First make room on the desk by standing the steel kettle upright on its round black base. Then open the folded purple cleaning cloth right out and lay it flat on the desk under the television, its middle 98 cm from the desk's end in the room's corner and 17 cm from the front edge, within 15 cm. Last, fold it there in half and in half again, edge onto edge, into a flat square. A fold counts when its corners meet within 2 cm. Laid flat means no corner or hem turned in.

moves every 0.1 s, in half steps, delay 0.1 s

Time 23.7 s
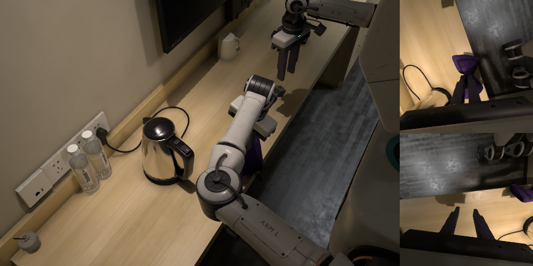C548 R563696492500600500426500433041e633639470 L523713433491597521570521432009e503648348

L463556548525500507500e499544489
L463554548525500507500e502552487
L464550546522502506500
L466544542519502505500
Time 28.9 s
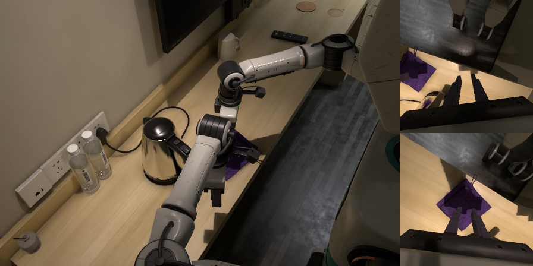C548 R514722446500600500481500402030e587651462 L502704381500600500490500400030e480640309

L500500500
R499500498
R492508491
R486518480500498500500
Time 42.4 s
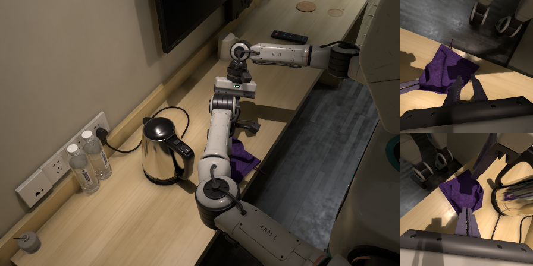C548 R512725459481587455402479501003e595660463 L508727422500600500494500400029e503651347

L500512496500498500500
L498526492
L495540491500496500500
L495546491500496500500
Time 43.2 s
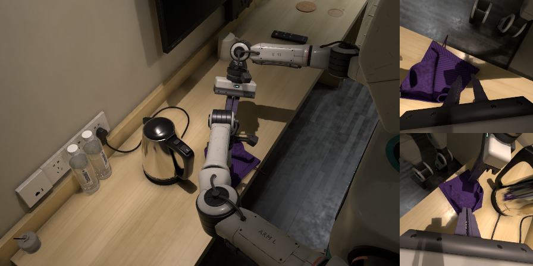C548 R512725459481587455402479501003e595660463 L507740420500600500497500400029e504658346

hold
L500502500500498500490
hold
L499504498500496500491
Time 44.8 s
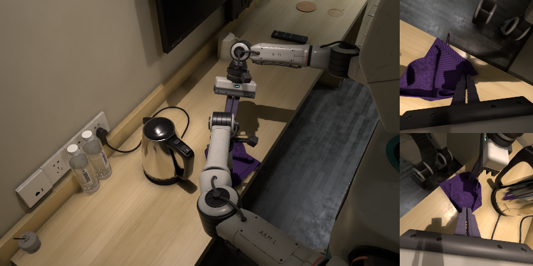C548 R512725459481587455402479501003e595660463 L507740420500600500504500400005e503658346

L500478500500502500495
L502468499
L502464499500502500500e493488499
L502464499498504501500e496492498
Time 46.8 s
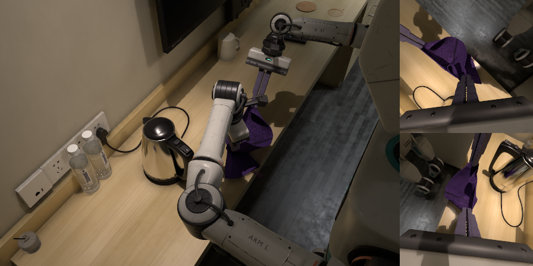C548 R538703471470589464411487543003e629649469 L518703428510597523540517410004e495646340

R561436539506516499500 L534434527515472487500
R559436540506514499500 L535434526517472486500
R559436540507512501500 L537436525516472484500
R559434540507512501500 L535434526516472484500
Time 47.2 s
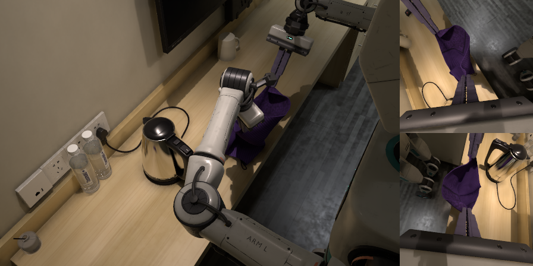C548 R552689480466590473416485552003e642643468 L526689434514592538561522424004e494642339

R561436539507512501500 L537434525515472487500
R561436539509512500500 L542436525515472487500
R566440536512512500500 L550438523517470486500
R573442535512512500500 L556442519518470487500
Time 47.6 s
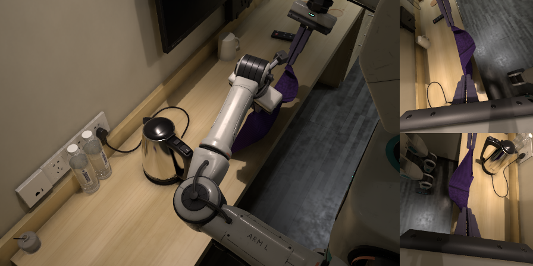C548 R568673489463592484422479560003e652638464 L537673440513584553580523445004e495638340

R579444534512512500500 L565444514519472489500
R582448532513512499500 L570446513519472489500e520486523
R579452529513512499500 L567450513516474488500
R569458525513510499500 L559458510513476490500
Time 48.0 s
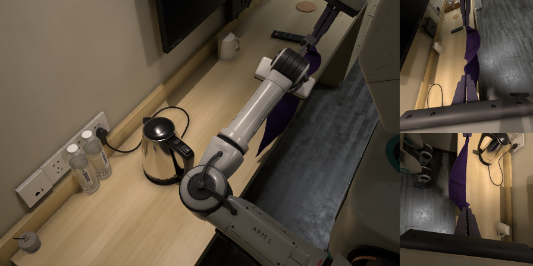C548 R584663495462592496428473564003e662635458 L550662443508576565590523463004e499635345

R551468517509506500500 L542470509510482494500
R532480512506504499500 L528480505507488496500
R514490508 L513490502
R504498502 L503496501502498499500
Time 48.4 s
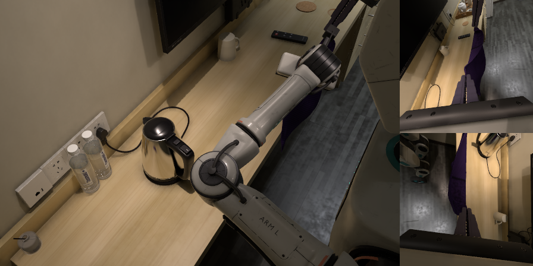C548 R592658498462593502430470565003e666634456 L557657444503572569594522473004e502632348

hold
hold
hold
hold
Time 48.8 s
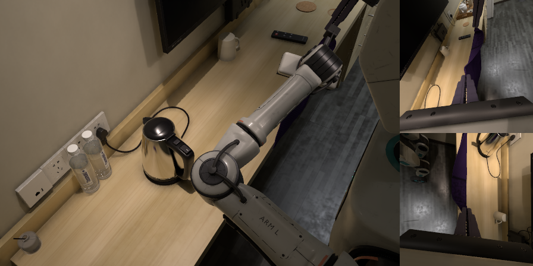C548 R592658498462593502430470565003e666634456 L557657444504572570594521473004e502632348

hold
hold
hold
hold
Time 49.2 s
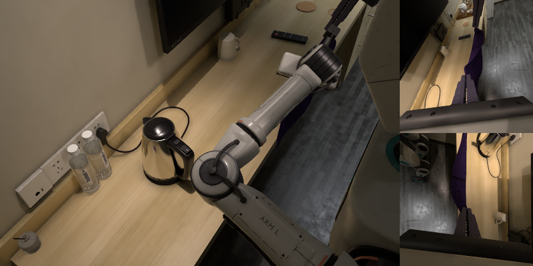C548 R592658498462593502430470565003e666634456 L557657444504572569594521473004e502632348

hold
hold
hold
hold
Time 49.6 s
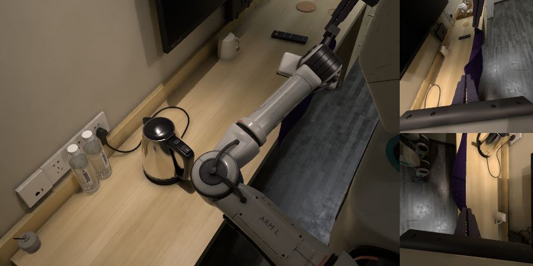C548 R592658498462593502430470565003e666634456 L557657444504572569594521473004e502632348

hold
hold
hold
hold
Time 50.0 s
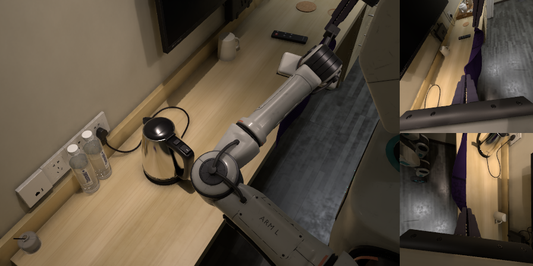C548 R592658498462593502430470565003e666634456 L557657444504572569594521473004e502632348

hold
hold
hold
hold
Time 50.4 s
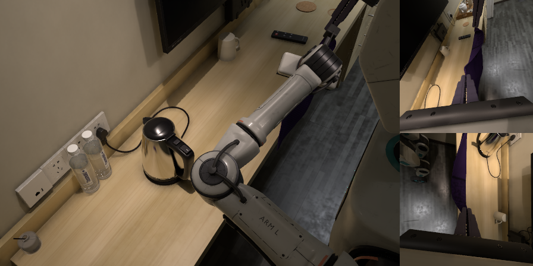C548 R592658498462593502430470565003e666634456 L557657444504572569594521473004e502632348

hold
hold
hold
hold
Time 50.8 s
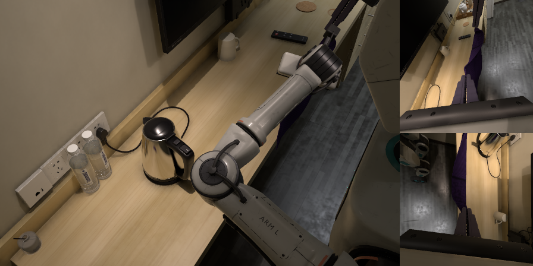C548 R592658498462593502430470565003e666634456 L557657444504572569594521473004e502632348

hold
hold
hold
hold
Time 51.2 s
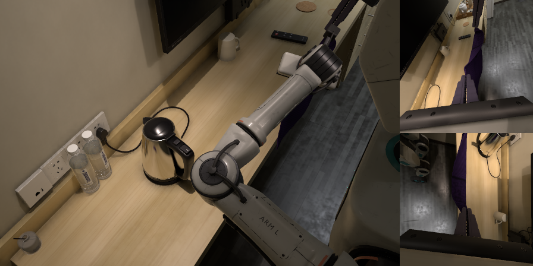C548 R592658498462593502430470565003e666634456 L557657444504572569594521473004e502632348

hold
hold
hold
hold
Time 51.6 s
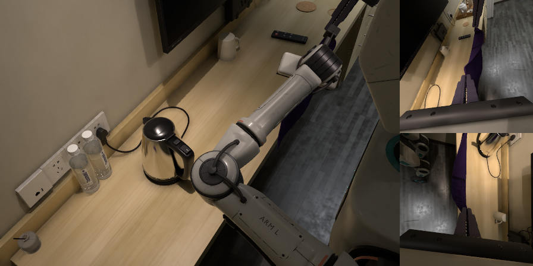C548 R592658498462593502430470565003e666634456 L557657444504572569594521473004e502632348

hold
hold
hold
hold
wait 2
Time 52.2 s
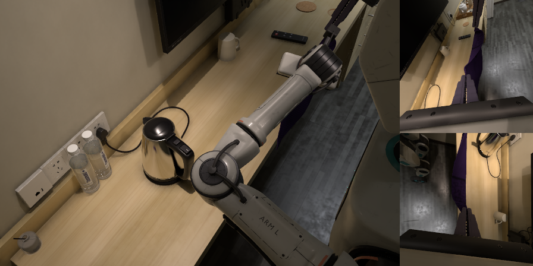C548 R592658498462593502430470565003e666634456 L557657444504572569594521473004e502632348

hold
R500504500e498510501 L500506500e500506500
R500514500e498520501 L500516500e500516500
R500526500e498528501 L500524500e500526500
R500534500e500536500 L500532500e500534500
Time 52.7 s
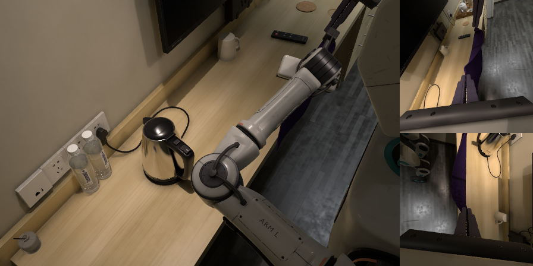C548 R592662498462593502430470565003e666638456 L557662444504572569594521473004e502635348

R500542500e500542500 L500542500e500542500
R500550500e503544498 L500552500e500548500
R500556500e505544497 L500556500e497550499
R500548500e503540498 L500548500e500546500
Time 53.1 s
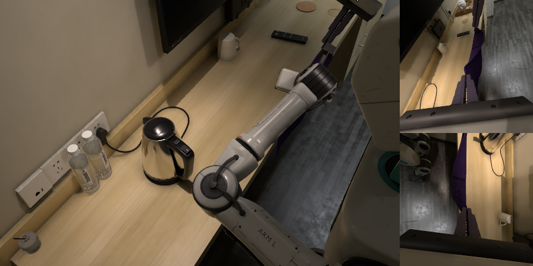C548 R592672498463593502430471565003e667648455 L557672444504572570594521473004e502646348

R500540500e502538499 L498540501e500540500
R500538500e498538501 L500536500e500538500
R500538500e500540500 L500538500e500538500
R500538500e498540501 L500538500e500538500
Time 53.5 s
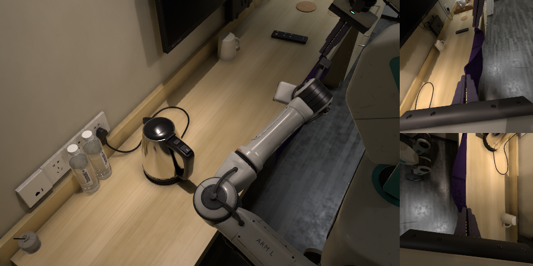C548 R592682498462593502430470565003e667656455 L557682444504572569594521473004e502655348

R500538500e500540500 L500540500e500540500
R500538500e498540501 L500538500e500540500
R500540500e500540500 L500540500e500540500
R500540500e500540500 L500540500e500540500
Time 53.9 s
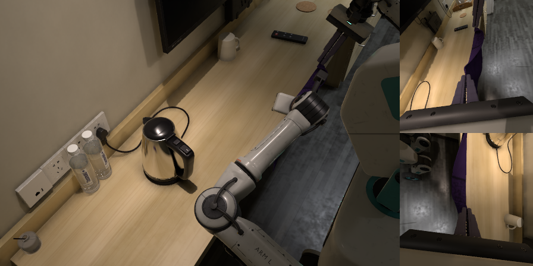C548 R592690498462593502430470565003e667665455 L557690444504572570594521473004e502664348

R500540500e500540500 L500540500e500540500
R500540500e500540500 L500540500e500540500
R500538500e498540501 L500538500e500538500
R500538500e498540501 L500538500e500540500
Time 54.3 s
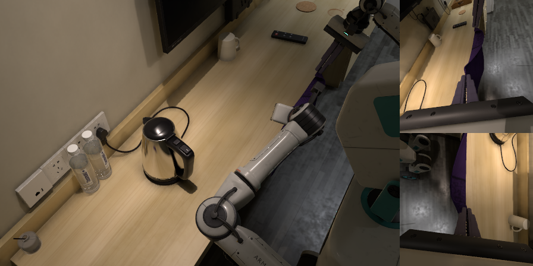C548 R592700498462593502430470565003e667674455 L557700444504572570594521473004e502673348

R500540500e500540500 L500540500e500540500
R500542500e500540500 L500542500e500540500
R500540500e500540500 L500540500e500540500
R500534500e497540502 L497534499e500538500
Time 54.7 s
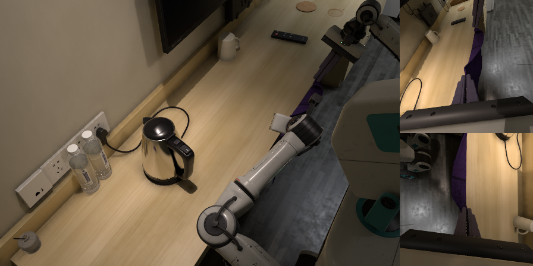C548 R592709498462593502430470565003e667683455 L557709444504572570594521473004e502682348

R500524500e492538507 L499524498e503532501
R500514500e494524506 L500514500
hold
L500500500
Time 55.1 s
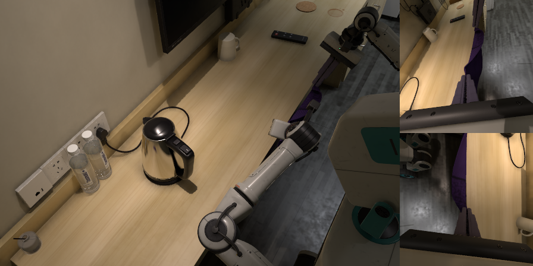C548 R592711498462593502430470565003e666689456 L557711444504572570594521473004e502686348

hold
hold
hold
hold
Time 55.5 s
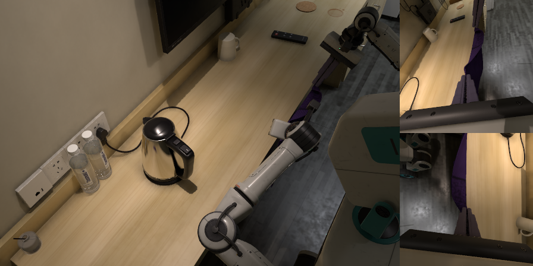C548 R592711498462593502430470565003e666689456 L557711444504572569594521473004e502686348

hold
hold
hold
hold
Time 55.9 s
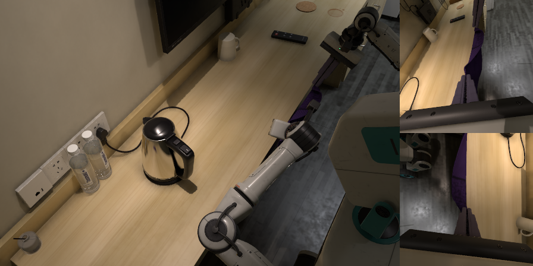C548 R592711498462593502430470565003e666689456 L557711444504572569594521473004e502686348

hold
hold
hold
hold
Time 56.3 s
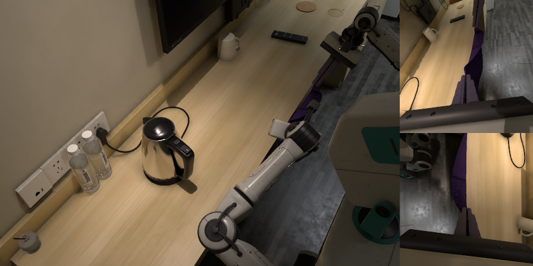C548 R592712498462593502430470565003e666689456 L557711444504572569594521473004e502686348

hold
hold
hold
hold
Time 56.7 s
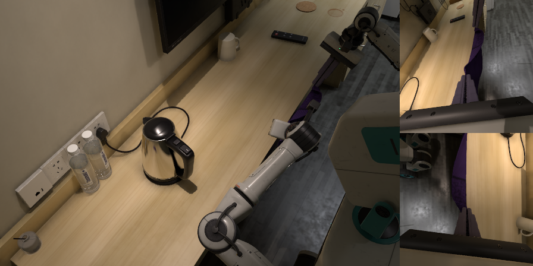C548 R592712498462593502430470565003e666689456 L557711444504572569594521473004e502686348

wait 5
R490504506502504499500 L491504505502496499500
R478510515503508498500 L480508514505492497500
R464518525505514497500 L465514524510488494500
R450522533510520497500 L452520532514484492500
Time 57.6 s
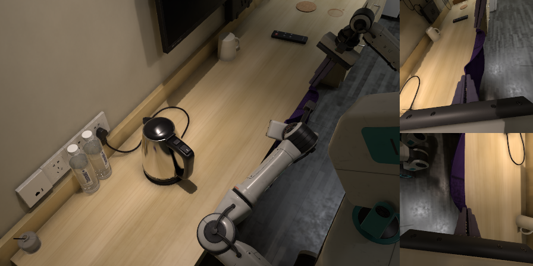C548 R586714502465593508435469569003e663689458 L551713448501568573596520481004e501689347

R439526539511522496500 L440526536516480491500
R433530545512524498500 L436526541518480492500
R433530547513524499500 L434526542518480492500
R435528544513524499500 L436524541517482493500
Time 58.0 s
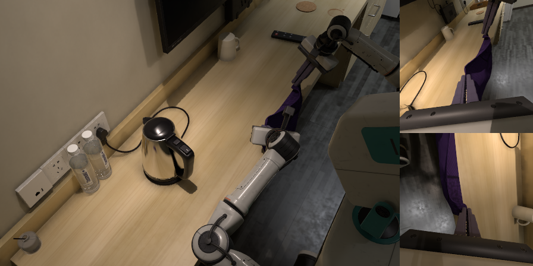C548 R571721512469593522447464577003e652691464 L537719457493558581599515497004e498697344

R436524541514522501500 L436524541515484494500
R434524542515520503500 L436524541513486495500
R436524541515518503500 L436524541511486496500
R438522540515518503500 L436524541511486496500
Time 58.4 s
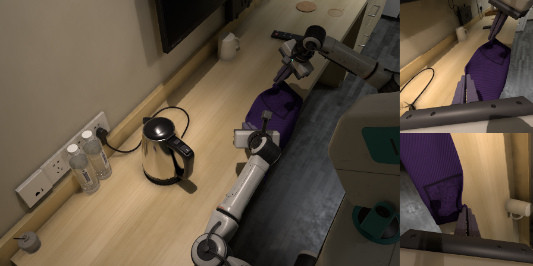C548 R557726521473589536460455580003e640694468 L522725466487551585599511509004e498704343

R438520540515518503500 L439522539512488498500
R439520539515516503500 L441522538512488498500
R445518536515514503500e447506507 L446518535510490497500
R450514533513512502500e454504503 L451514530508492498500
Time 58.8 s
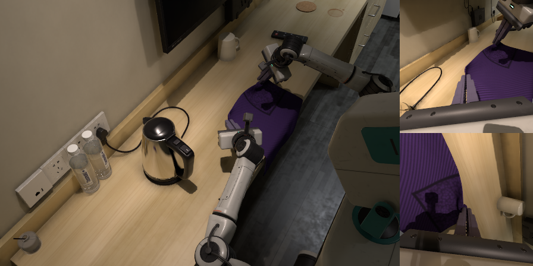C548 R545730528476585547469448579003e627696470 L511729473482546587598507517004e500709344

R452508529511512503500 L456512527507494501500
R456508527510510501500 L459510525507494501500
R457506526512510500500 L459510525506494499500
R457506526512510500500 L459508525506496499500
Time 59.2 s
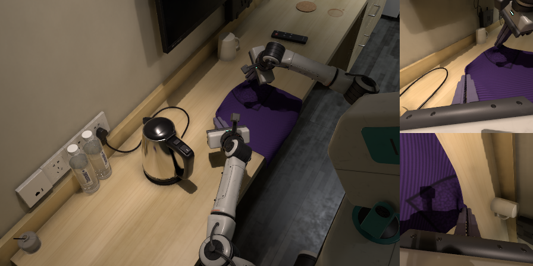C548 R535732535480581555476441577003e616697470 L502732479478541588597506521004e503711346

R459508525510508501500 L463508523506496499500
R464506522508508502500 L468508520506496499500
R475504517507506501500 L477506516504496500500
R485502511505504502500 L484504509
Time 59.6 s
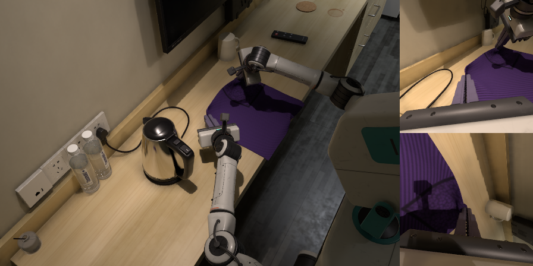C548 R527734539483578561481437575003e606698469 L495733484476538589597505524004e506711349

R494500506 L493502504
hold
hold
R500500500 L500498500
hold
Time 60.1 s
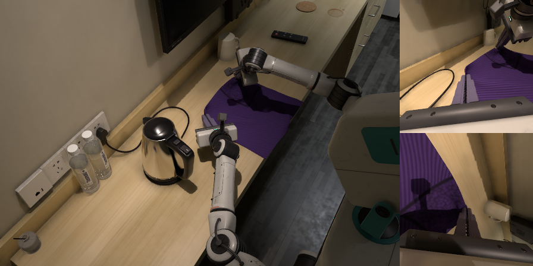C548 R526734540483577562482436574003e605698469 L494733484476538589597505524004e507711349

hold
R497502502 L497502502503500501500
R493502504 L493502504
R490504506 L490504506503498501500
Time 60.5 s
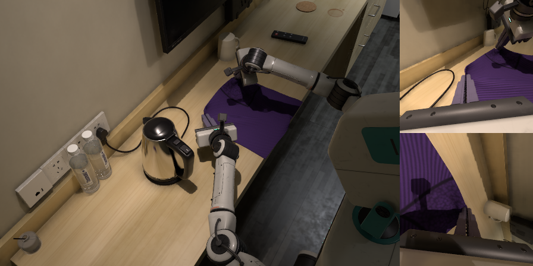C548 R526734541483577562482436574003e604698469 L493734485476537590597505524004e507711349

R487504510 L487504510504498502500
R486504512 L483506510505498502500
R485504511 L484506509505498502500
R488502507 L491504508
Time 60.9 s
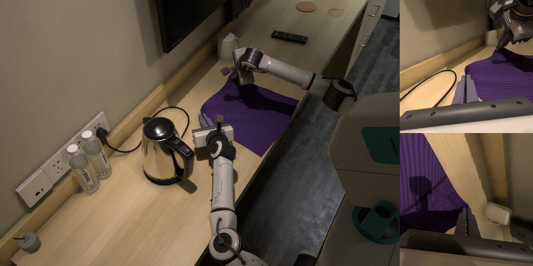C548 R523735543483577562482436575003e600698468 L490735487474534591597505525004e509712350

R491502505 L492502507503500501500
hold
hold
hold
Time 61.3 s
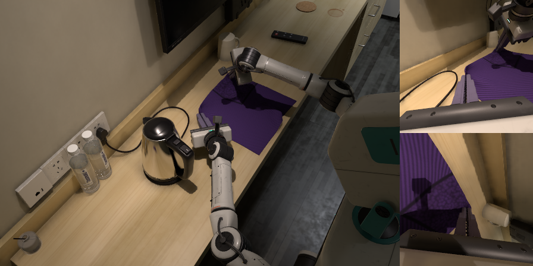C548 R522735543483577562482436574003e598698467 L489735488474532591597505525004e510712351

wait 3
R500502500 L500502500
R501504497
R502506496 L500502500
L502502499
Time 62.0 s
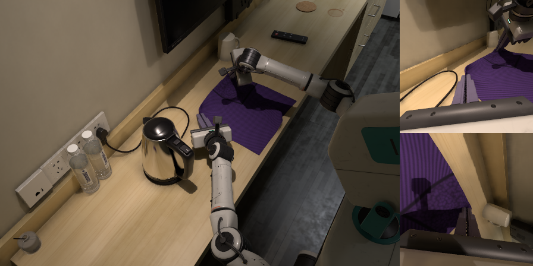C548 R522736543483577562482436574003e599698467 L489735487474532591597505525004e510712351

R501502497500500500517 L502502499500500500518
R499502498
hold
hold
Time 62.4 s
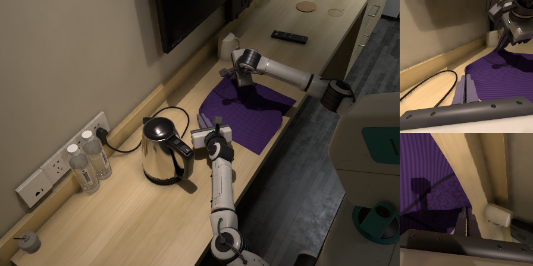C548 R522736543483577562482436574020e599698467 L489736487475532591597505525009e510713351

hold
hold
hold
R501494497 L495498498500498500500
R502488492 L491494496501496502500
